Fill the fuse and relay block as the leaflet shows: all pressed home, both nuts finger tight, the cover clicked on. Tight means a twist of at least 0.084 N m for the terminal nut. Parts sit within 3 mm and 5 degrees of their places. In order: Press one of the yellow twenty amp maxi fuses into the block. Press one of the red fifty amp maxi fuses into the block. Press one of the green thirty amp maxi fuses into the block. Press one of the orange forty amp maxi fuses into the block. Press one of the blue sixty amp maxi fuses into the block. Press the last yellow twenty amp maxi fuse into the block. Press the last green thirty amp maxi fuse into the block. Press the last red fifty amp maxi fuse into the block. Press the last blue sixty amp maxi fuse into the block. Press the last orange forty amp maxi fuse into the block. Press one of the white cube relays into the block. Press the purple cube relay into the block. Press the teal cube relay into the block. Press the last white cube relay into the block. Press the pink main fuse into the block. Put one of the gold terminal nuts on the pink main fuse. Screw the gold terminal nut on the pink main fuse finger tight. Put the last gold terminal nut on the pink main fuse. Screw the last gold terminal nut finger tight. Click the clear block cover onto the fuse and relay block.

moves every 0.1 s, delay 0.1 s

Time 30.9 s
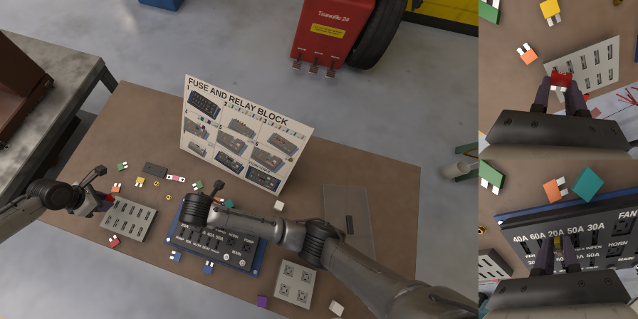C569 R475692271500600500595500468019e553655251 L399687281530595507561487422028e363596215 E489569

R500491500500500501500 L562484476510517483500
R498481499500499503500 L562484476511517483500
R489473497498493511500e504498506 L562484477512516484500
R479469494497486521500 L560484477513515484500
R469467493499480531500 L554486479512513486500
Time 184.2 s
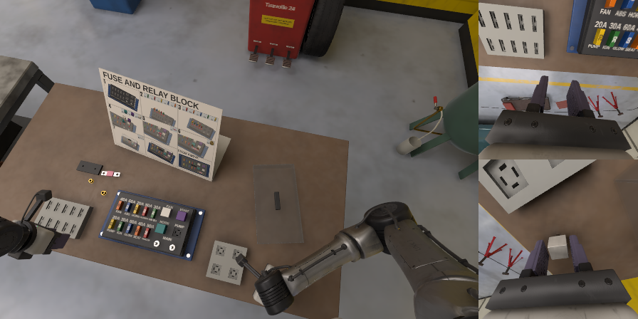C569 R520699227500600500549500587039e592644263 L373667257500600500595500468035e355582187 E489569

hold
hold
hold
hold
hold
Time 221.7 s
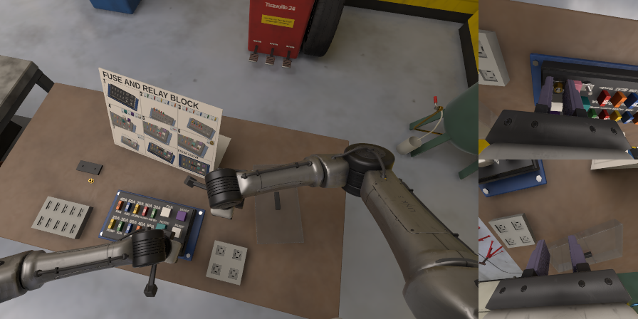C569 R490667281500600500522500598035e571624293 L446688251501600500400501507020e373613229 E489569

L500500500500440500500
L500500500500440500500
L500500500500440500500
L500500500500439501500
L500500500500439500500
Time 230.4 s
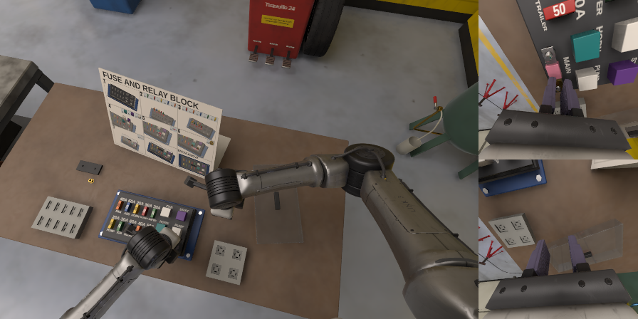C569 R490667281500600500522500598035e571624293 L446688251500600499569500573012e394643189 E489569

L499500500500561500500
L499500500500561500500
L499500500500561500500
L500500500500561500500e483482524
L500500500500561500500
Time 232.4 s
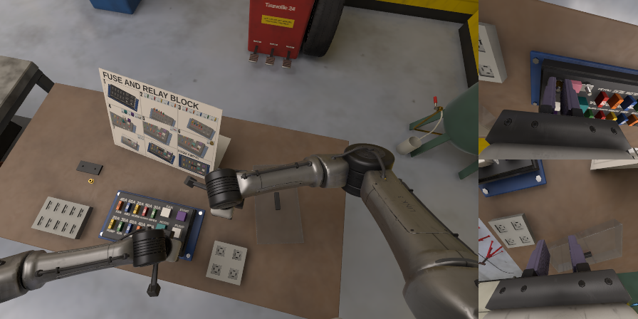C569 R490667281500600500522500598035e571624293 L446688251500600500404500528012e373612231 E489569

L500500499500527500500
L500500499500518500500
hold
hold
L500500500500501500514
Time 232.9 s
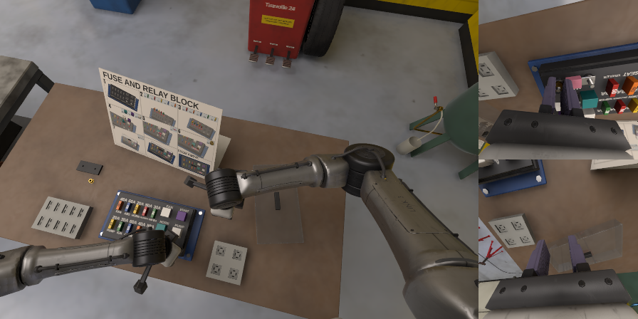C569 R490667281500600500522500598035e571624293 L446688251500600500416500555013e373610234 E489569

L500500500500501500508
hold
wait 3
L500499500
L500492500
L499485501500498500505
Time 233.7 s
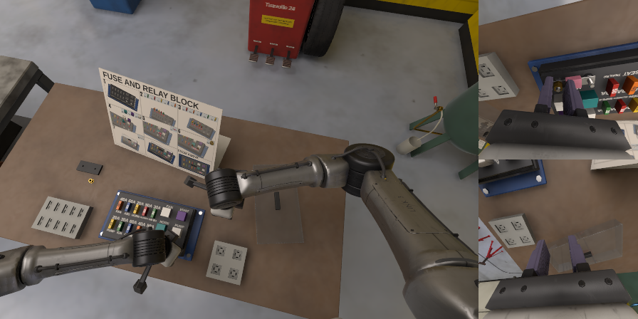C569 R490667281500600500522500598035e571624293 L446688251500600500417500556021e373609234 E489569

L490482507500488500500
L479484514500477500500
L466492522500464500500
L458500528500455500500
L455504530500451500500
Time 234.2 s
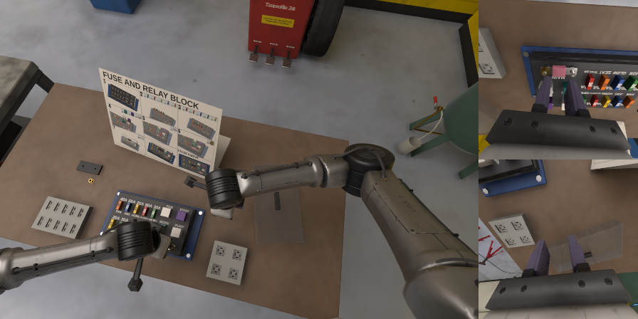C569 R490667281500600500522500598035e571624293 L436681258500600500402500519026e366602227 E489569

L454504531500450500500
L454504531500450500500
L454504531500450500500
L454504531500450500500
L453503531500449500500e498495499
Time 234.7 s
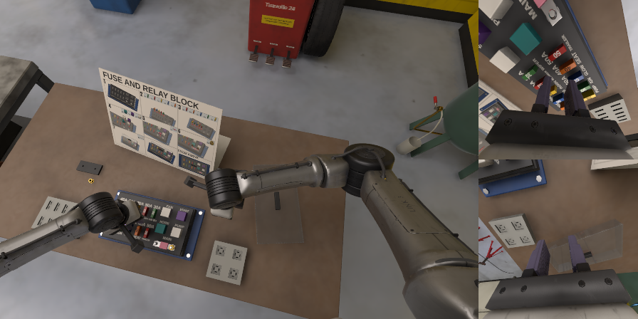C569 R490667281500600500522500598035e571624293 L415683272500600500419500442026e363600221 E489569

L454503531500449501500
L454504531500450501500
L455504531501450500500
L454504531501450500500
L454504531500450501500
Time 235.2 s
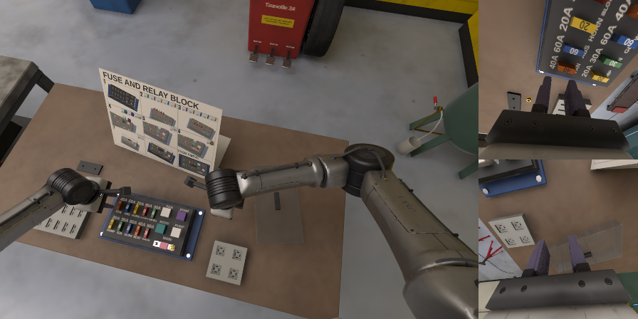C569 R490667281500600500522500598035e571624293 L388685290501600500506500400026e364600223 E489569

L455504531500450501500
L456505530500450501500e511507521
L457507528500451500500e514508525
L467514522500458500500
L479522515500467501500
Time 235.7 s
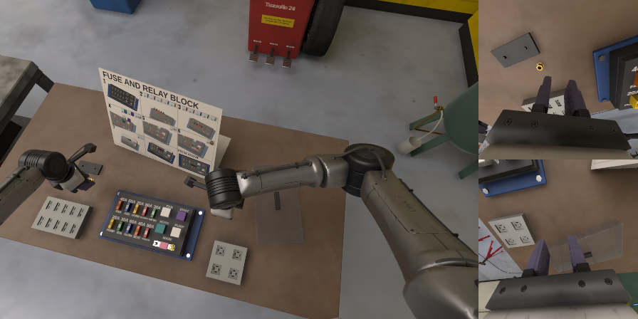C569 R490667281500600500522500598035e571624293 L367687304500600500577500436026e369604232 E489569

L490525507500480501500
L496520503500491501500
L499511501500497501500
hold
hold
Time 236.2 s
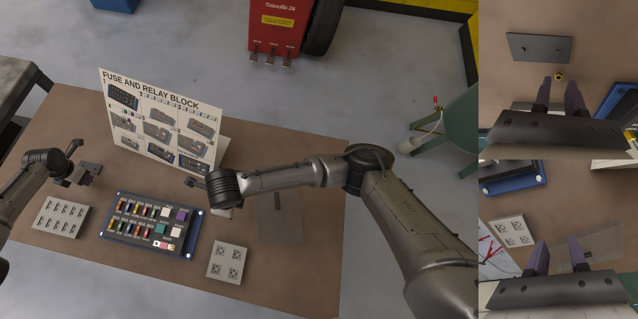C569 R490667281500600500522500598035e571624293 L361697308500600499594500466026e376610239 E489569

hold
L500500500
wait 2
L500506500501498500500
L500512500501496499500
L501516500
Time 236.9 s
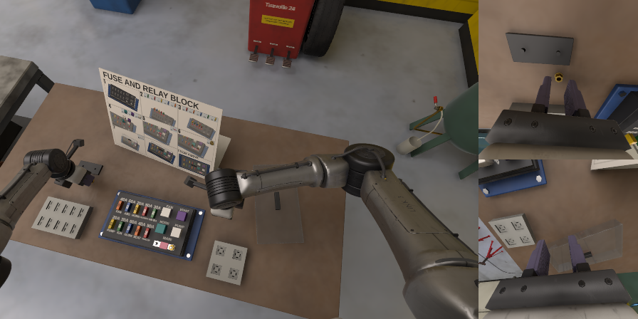C569 R490667281500600500522500598035e571624293 L361700308500600500595500469026e378612240 E489569

L501515501500499500500
L500510501
hold
hold
L500500500500500500474
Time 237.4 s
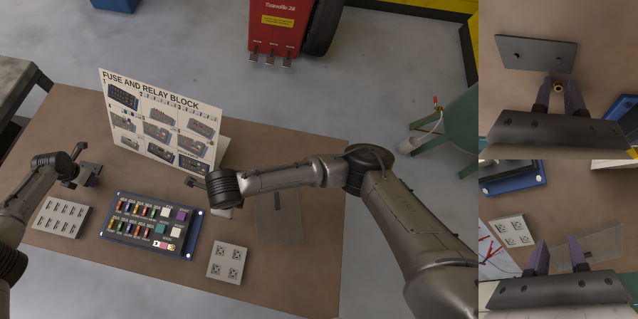C569 R490667281500600500522500598035e571624293 L361704308500600500595500470026e381614242 E489569

hold
hold
hold
hold
hold
hold
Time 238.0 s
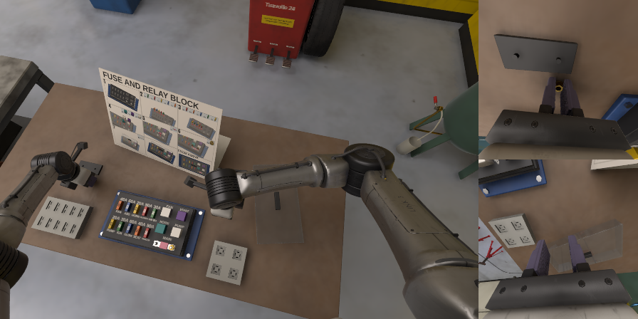C569 R490667281500600500522500598035e571624293 L361704309500600500595500470012e381614242 E489569

hold
L500492500
L500482499500499500500
L501468498500495500500
L506460495500490500500
L520461485500481500500e472475472
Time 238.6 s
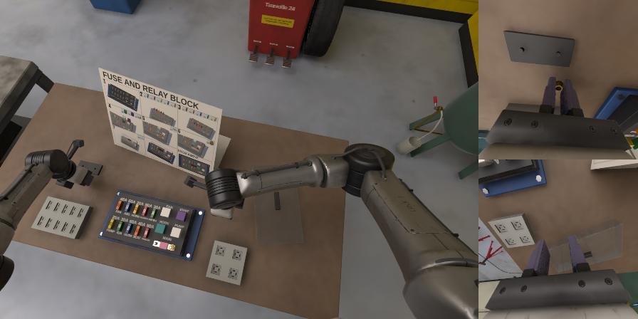C569 R490667281500600500522500598035e571624293 L362694308500600501597500474012e373608235 E489569

L536469474500472499500e474478467
L548482464500468499500
L554491460499468499500
L556495459499469499500
L556496459500469499500
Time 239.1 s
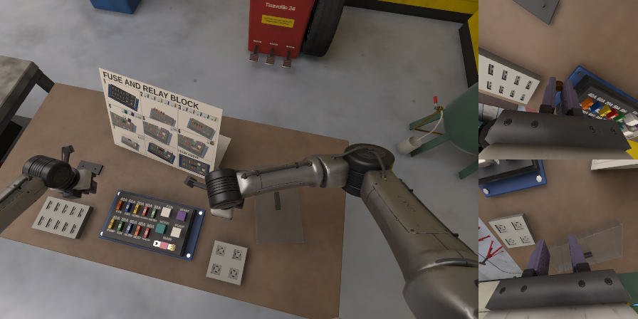C569 R490667281500600500522500598035e571624293 L380683294499600501598501518012e364602222 E489569

L556496458500468499500
L556496458500468499500
L556496458499469499500
L556496459499469499500e504512493
L555496460500470500500e506515496
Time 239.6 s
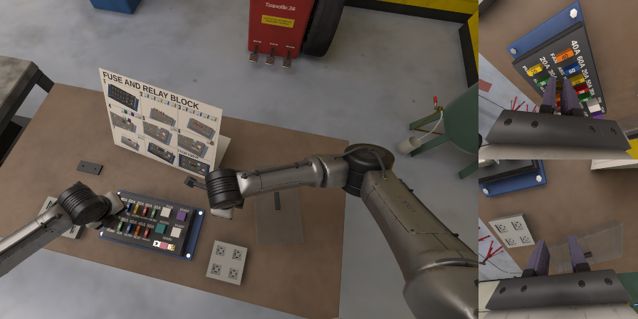C569 R490667281500600500522500598035e571624293 L408681273499600501574500568012e363604212 E489569

L552497462500471500500
L543500468500475499500
L532504476500481499500
L518509486500489500500
L508513494
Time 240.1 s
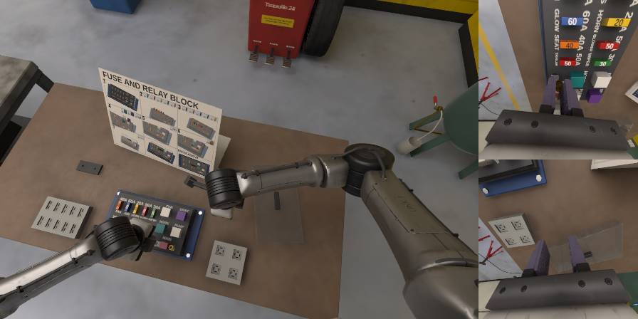C569 R490667281500600500522500598035e571624293 L433680255500600501534499594012e368615210 E489569

L502510498499499500500
hold
hold
hold
hold
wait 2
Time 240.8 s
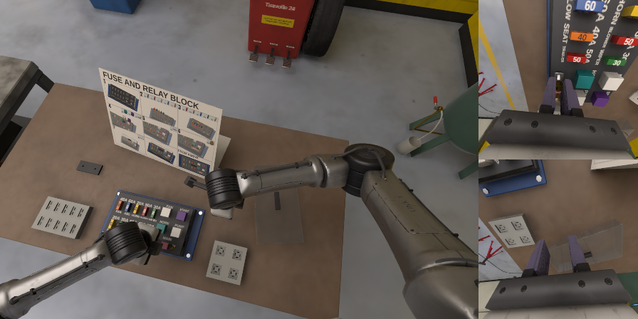C569 R490667281500600500522500598035e571624293 L434684254500600500532500595012e369616210 E489569

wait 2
L500503501
L501506501500499500500
L501507501
L501506500
L500504500
hold
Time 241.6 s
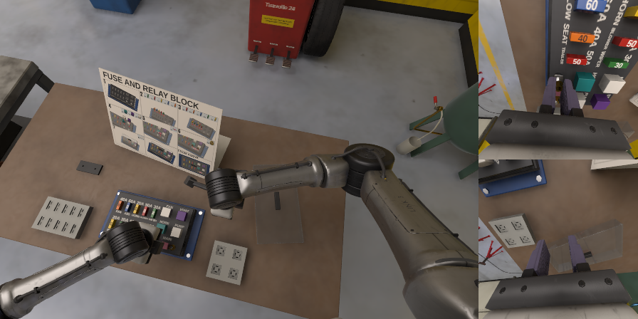C569 R490667281500600500522500598035e571624293 L434686254499600500531500595012e370617210 E489569

L500501500
hold
hold
L500502500
L500504500
hold
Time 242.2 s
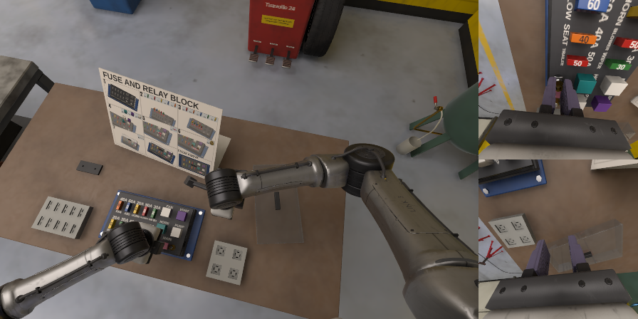C569 R490667281500600500522500598035e571624293 L434687254500600500531500595012e370618210 E489569

hold
L501501501500500499515
L501501501501500499508
hold
L501501501500500500500
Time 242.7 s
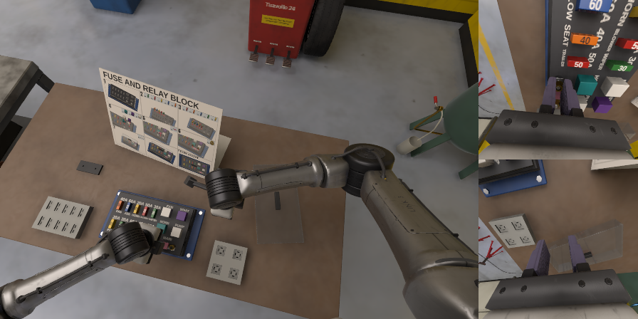C569 R490667281500600500522500598035e571624293 L434688254500600501531499595020e370618209 E489569

L500500500
L498500500
L497501500
hold
L499500500
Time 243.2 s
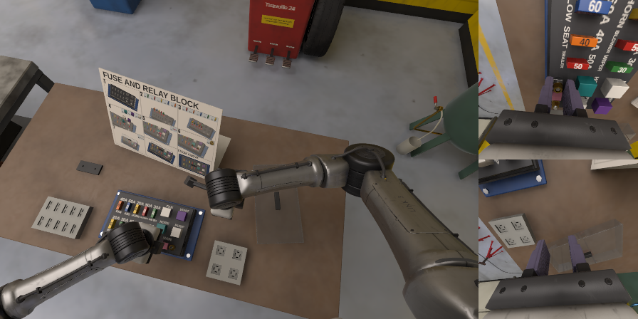C569 R490667281500600500522500598035e571624293 L434688254500600500531500595020e370618209 E489569

L499500500500500500480
hold
hold
hold
hold
hold
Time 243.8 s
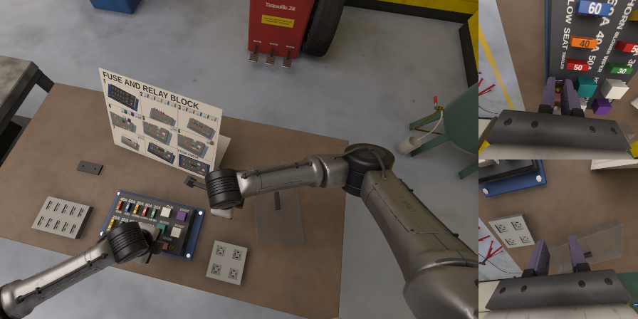C569 R490667281500600500522500598035e571624293 L433688254500600500531500595012e370617209 E489569

hold
hold
L500500500500524500500
L500500500500549500500e496490513
L500500500500560500500
L500500500500560500500
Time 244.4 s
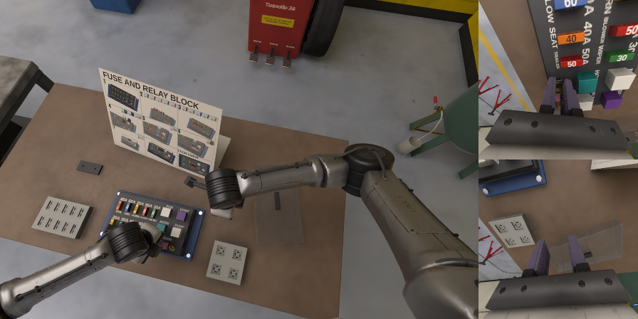C569 R490667281500600500522500598035e571624293 L433688254500600500560500580012e369616211 E489569

L500500500500560500500
L500500500500561500500e497488515
L500500500500561500500
L500500500500560500500
L500500500500560500500
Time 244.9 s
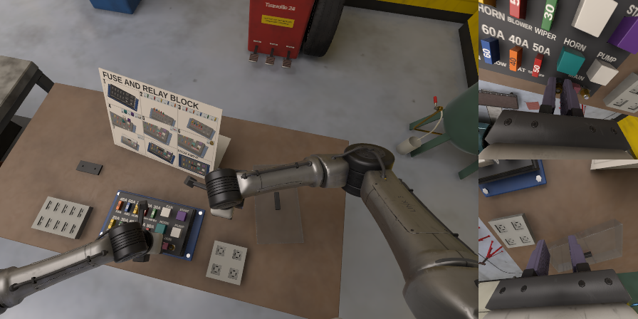C569 R490667281500600500522500598035e571624293 L434688254500600500596500472012e367609220 E489569

R500500500 L499500500500561500500e499488515
L499500500500561500500
L499500500500560500500
L499500500500560500500e500487516
L499500500500560500500
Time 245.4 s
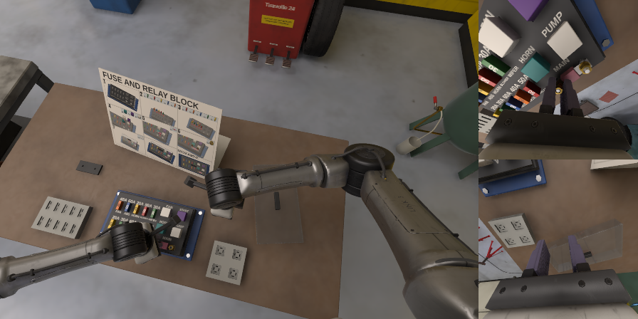C569 R490667281500600500522500598035e571624293 L434688254500600500531500405012e367604226 E489569

L499500500500561500500
L499500501500561500500e502486519
L499500501501561500500
L499500501501561500500
L499500501500560500500e506482524
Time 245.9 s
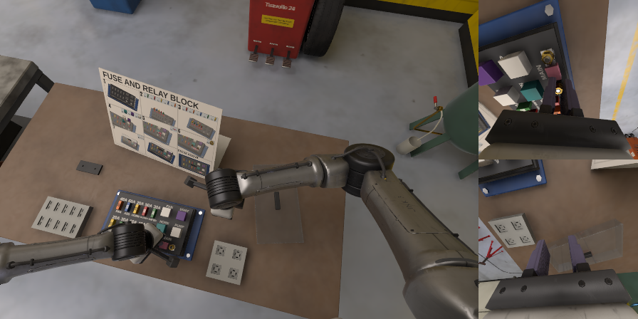C569 R490667281500600500522500598035e571624293 L434688254500600500422500437012e368596237 E489569

L499500501500560500500
L500500501501559500500e505490514
L500500501501558500500e501499502
L500500501501558500500e499502498
L500500501500557500515
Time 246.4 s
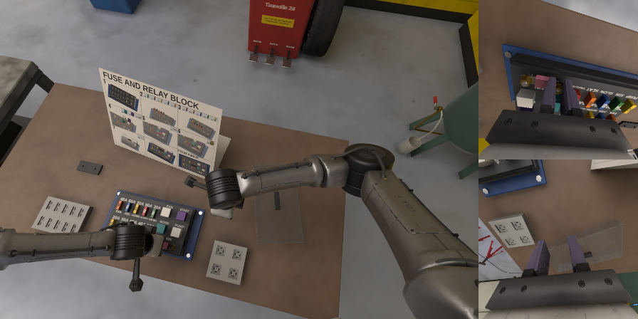C569 R490667281500600500522500598035e571624293 L433688254500600500404500527012e370592243 E489569

L500500501500539500508
L500500501500517500500
hold
hold
hold
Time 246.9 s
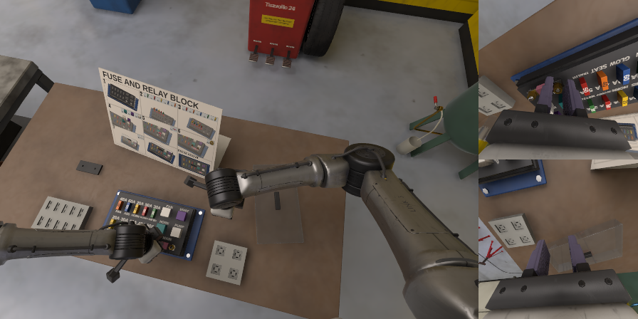C569 R490667281500600500522500598035e571624293 L433688254499600500434500575020e372589247 E489569

L501500500500498500500e498504495
L501500500500481500500e492515479
L500500500500459500500
L499501499500445500500
L499500500500441500500
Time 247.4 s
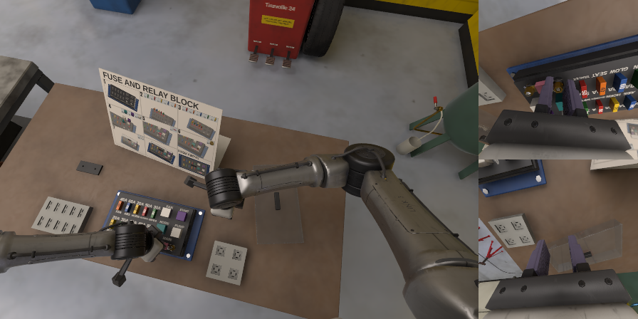C569 R490667280500600500522500598035e571624293 L434688254500600500410500545020e369596238 E489569

L500500500500440500500
L500500500500439500500
L500500500501439500500
L500500500500439500500
L500500500500440500500
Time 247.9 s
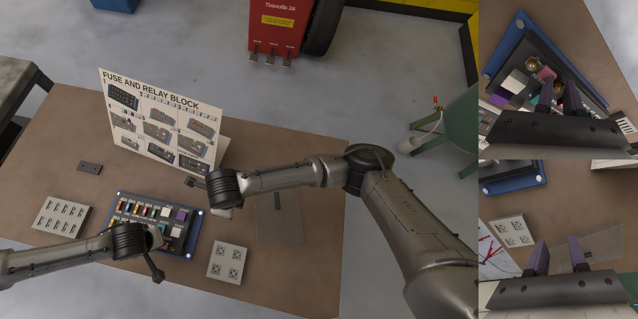C569 R490667281500600500522500598035e571624293 L434688254500600500419500441020e367603227 E489569

L500500500500440500500e500510487
L500500500500440500500
L500499500500439500500
L500500500500439500500
L500500500500440500500
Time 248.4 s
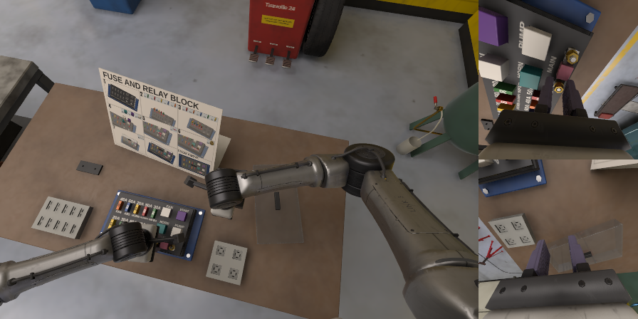C569 R490667281500600500522500598035e571624293 L434688254500600500515500401020e367609219 E489569

L500500500500440500500
L500500500500439500500e502509489
L500500500500439500500
L500500500500439500500
L500500500500440500500
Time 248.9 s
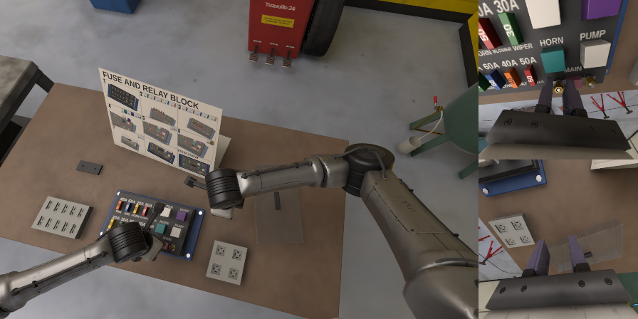C569 R490667281500600500522500598035e571624293 L433688254500600500595500467020e368614213 E489569

L500500500500440500500
L500500500500439500500e505510488
L500500500500440500500
L500500500500440500500
L501501500500440500480
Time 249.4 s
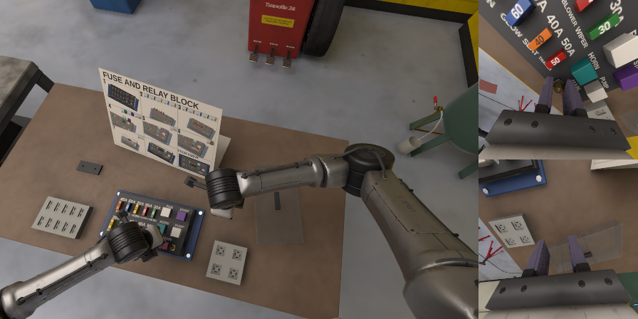C569 R490667281500600500522500598035e571624293 L433688254500600500580500560020e370619207 E489569

L500501500500456500500
L500500500500480500500
Le499498502
hold
hold
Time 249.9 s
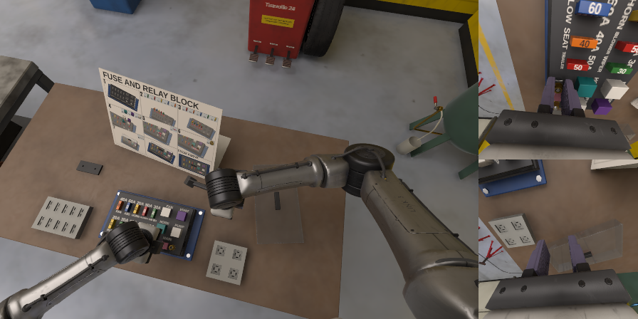C569 R490667281500600500522500598035e571624293 L434688254500600500531500595013e372623203 E489569

hold
hold
L500500500500524500500
L500500500500548500500
L500500500500560500500
L500500500500561500500
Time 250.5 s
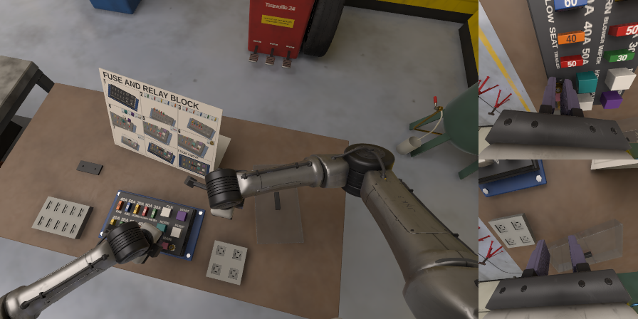C569 R490667281500600500522500598035e571624293 L434688254500600500568500573012e371620207 E489569

L500500500500561500500e493487515
L500500500500560500500
L500500500500560500500
L500500500500561500500
L499500500500561500500
